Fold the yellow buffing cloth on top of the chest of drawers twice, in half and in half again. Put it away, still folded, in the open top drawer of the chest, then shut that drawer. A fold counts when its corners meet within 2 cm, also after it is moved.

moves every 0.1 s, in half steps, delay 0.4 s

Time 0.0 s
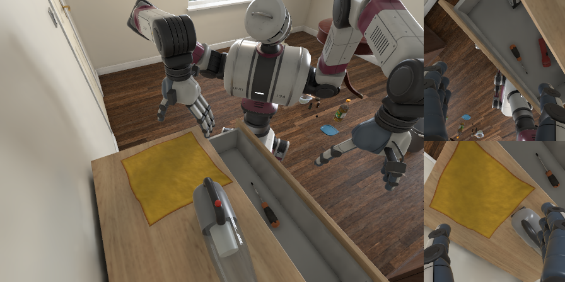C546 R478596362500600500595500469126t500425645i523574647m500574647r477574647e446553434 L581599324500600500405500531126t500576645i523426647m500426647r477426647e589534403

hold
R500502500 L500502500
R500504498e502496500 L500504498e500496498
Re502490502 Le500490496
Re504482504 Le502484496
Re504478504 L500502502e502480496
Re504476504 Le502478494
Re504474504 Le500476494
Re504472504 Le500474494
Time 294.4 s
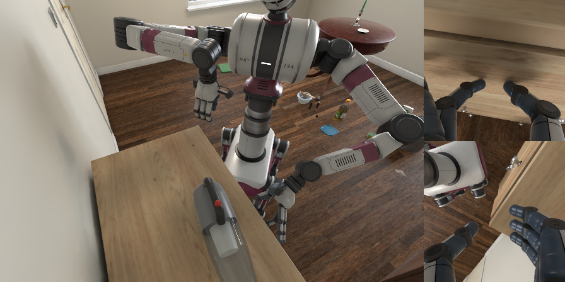C546 R495626410503600506453506412045t500468645i523530647m500530646r477531647e424567447 L538677329430555454446501584025t500523645i523399631m500480647r477399631e651618375

L486498501500500502500
L484498499
L480498497
L476496495
L476496493t500509503
L476496493
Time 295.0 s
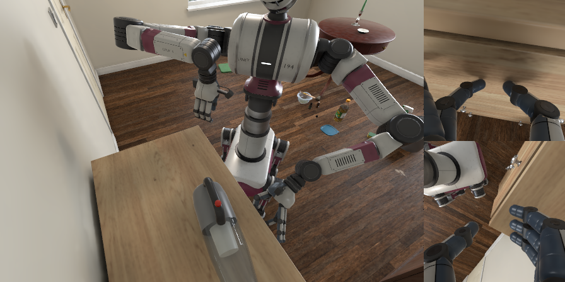C546 R495626410503600506453506412045t500468645i523530647m500530646r477531647e424567447 L538677329430554454446500584024t500521645i523399631m500480647r477399630e651618375

R498502500 L478498493
L478498493
L478498493
L478498493
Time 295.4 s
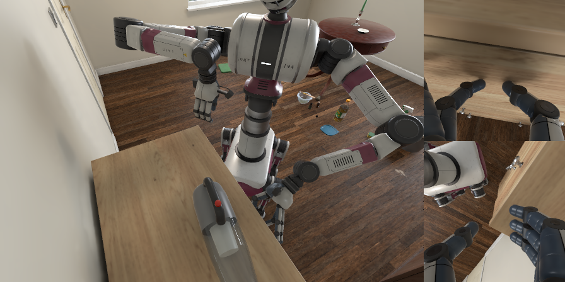C546 R495626410503600506453506412045t500468645i523530647m500530646r477531647e424567447 L536677329430555455446500584023t500521644i523399631m500480647r477399630e649618374

L476496491
L472496489
L498500498500500500500
L498498498t500512504
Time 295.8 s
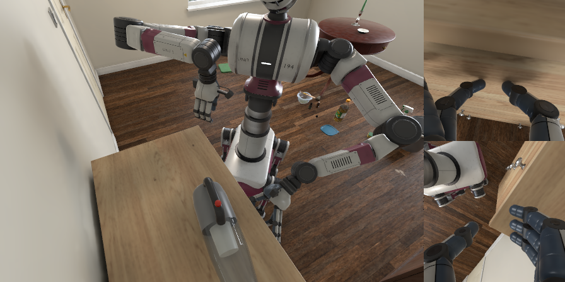C546 R495626410503600506453506412045t500468645i523530647m500530646r477531647e424567447 L534677328429555455446500584022t500520644i523399631m500480647r477399630e647618373

hold
hold
hold
hold
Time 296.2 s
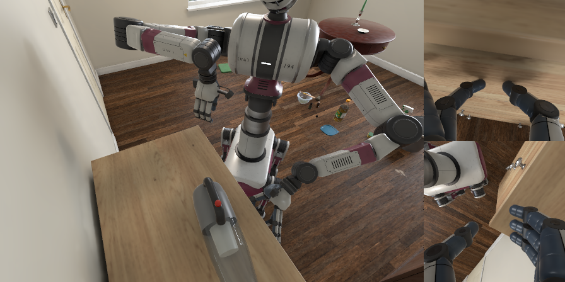C546 R495626410503600506453506412045t500468645i523530647m500530646r477531647e424567447 L534677328429555455447500585025t500522645i523399631m500480647r477399630e647617373

L506494506t500507501
L521488515500500502500t500506501
L547484524t500499500
L567478533t500495499
L579474537t500494498
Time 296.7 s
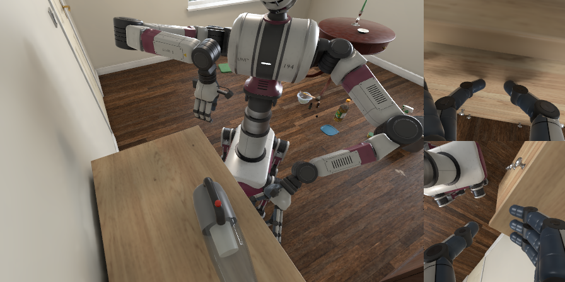C546 R495626410503600506453506412045t500468645i523530647m500530646r477531647e424567447 L534677328429555455446500584026t500523646i523399631m500480647r477399630e647617373

L578474539
L569478535t500497499
L555482528
L531490515
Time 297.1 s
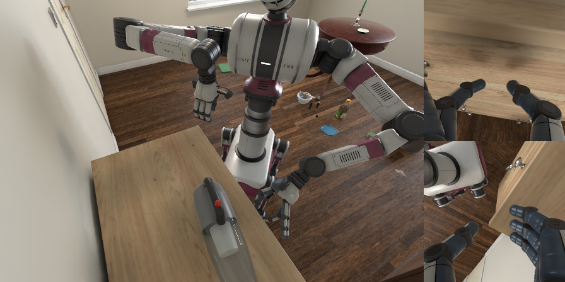C546 R495626410503600506453507412045t500468645i523530647m500530646r477531647e424567447 L543673333429554455446500584029t500527646i523399631m500480647r477399630e657615377

hold
hold
hold
hold
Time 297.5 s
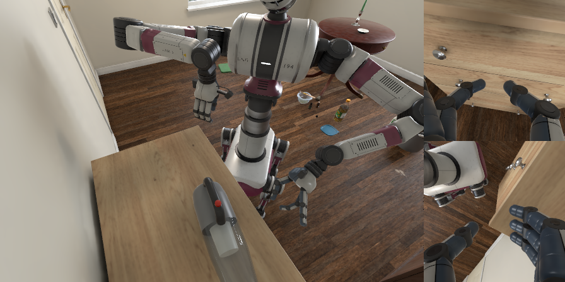C546 R495626410503600506453507412045t500468645i523530647m500530646r477531647e424567447 L557668340429554455446500584025t500522645i523399630m500480647r477399630e671609385

L500500500
hold
hold
hold
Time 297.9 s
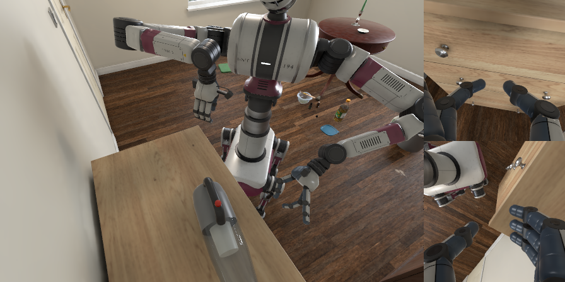C546 R495626410503600506453506412045t500468645i523530647m500530646r477531647e424567447 L559668341429554455446500584025t500522645i523399630m500480647r477399630e672608386

hold
hold
hold
hold
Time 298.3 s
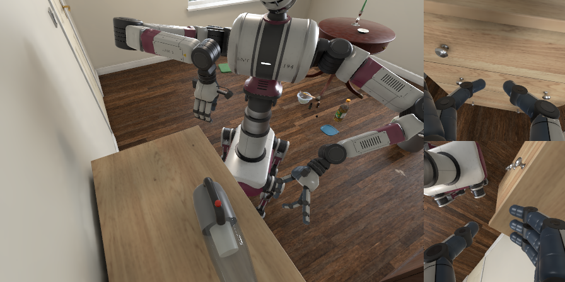C546 R495626410503600506453506412045t500468645i523530647m500530646r477531647e424567447 L559668341429554455446500584025t500522645i523399630m500480647r477399630e672608386

hold
hold
hold
hold
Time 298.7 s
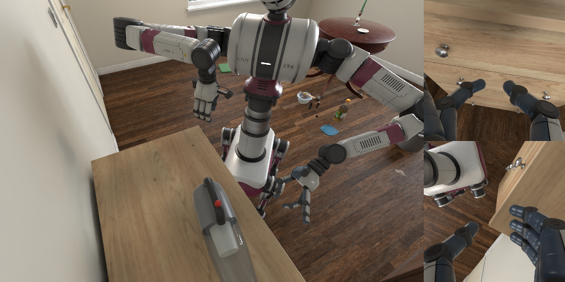C546 R495626410503600506453506412045t500468645i523530647m500530646r477531647e424567447 L559668341429554455446500584025t500522645i523399630m500480647r477399630e672608386

done
